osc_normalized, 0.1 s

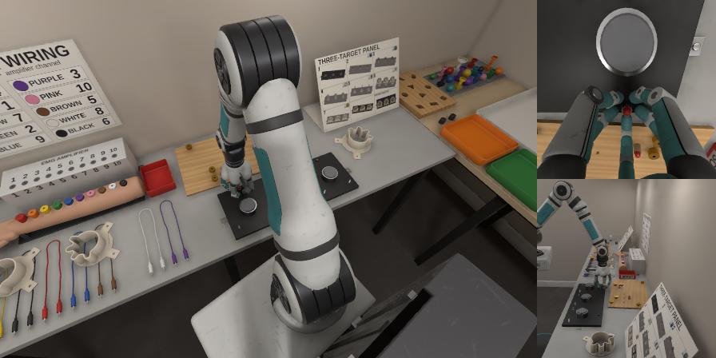R 494 -97 31, 0 0 -100, 91 41 0, 27, tips 0 -21 146, 20 -7 147, 13 17 147, -13 18 146, -20 -7 146. Base. Head -37 54. Camera 1 142 816, 47 -36 -81, -60 -80 0

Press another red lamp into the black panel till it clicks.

[0.000, 0.000, 0.000, 0.000, 0.000, 0.000, 0.67, 0.000, 0.000, 0.000, 0.000, 0.000, 0.000, 0.000, 0.000, 0.000, 0.000, 0.000, 0.000, 0.000, 0.000, 0.000, 0.000, 0.000, 0.000, 0.000, 0.000]
